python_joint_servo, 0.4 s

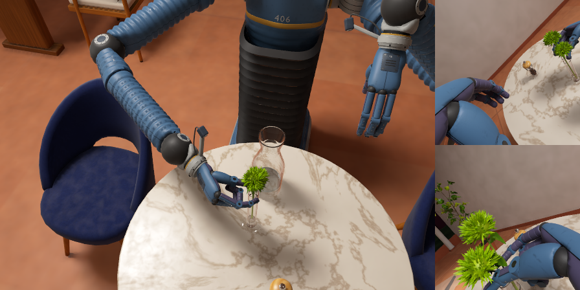R joints 90 37 -86 90 134 -14 30, 856 51 203, -19 96 -23, 98 19 0, 25, tips 16 12 144, 15 68 142, 6 36 80, -9 32 71. L joints 82 44 -34 117 61 -115 48, 673 272 371, 0 0 -100, -100 0 0, 116, tips 15 27 139, 23 -111 142, 6 -111 142, -11 -112 137. Torso joints 230. Camera 1329 116 1003, -59 -19 -79, -27 96 -4
right.servo_j([1.567, 0.649, -1.501, 1.569, 2.330, -0.241, 0.524])
right.gripper.move(0.025)
right.move_thumb(0.016, 0.012, 0.144)
right.move_index(0.015, 0.068, 0.142)
right.move_middle(0.006, 0.036, 0.080)
right.move_ring(-0.009, 0.032, 0.071)
left.servo_j([1.435, 0.760, -0.588, 2.038, 1.063, -2.012, 0.834])
left.gripper.move(0.116)
left.move_thumb(0.015, 0.027, 0.139)
left.move_index(0.023, -0.111, 0.142)
left.move_middle(0.006, -0.111, 0.142)
left.move_ring(-0.011, -0.112, 0.137)
torso.move(0.230)

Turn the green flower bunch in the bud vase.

right.gripper.move(0.003)
right.move_thumb(0.015, 0.019, 0.144)
right.move_index(0.015, 0.061, 0.142)
right.move_middle(0.007, 0.034, 0.080)
